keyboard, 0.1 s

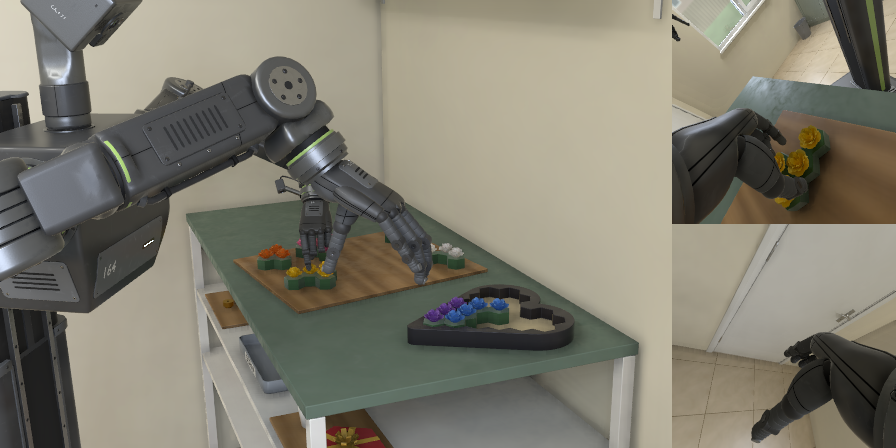R 30 294 839, 0 100 0, 97 0 -24, 81, tips 13 -10 103, 18 89 104, 3 89 105, -11 90 102, -24 88 86. L -72 544 1607, 0 100 0, 6 0 100, 31, tips 13 -9 104, 13 -69 105, 5 -37 62, -9 -34 56, -18 -33 50. Base. Camera 603, -1 28 96, 100 4 0

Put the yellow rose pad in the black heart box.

L> f5 w1
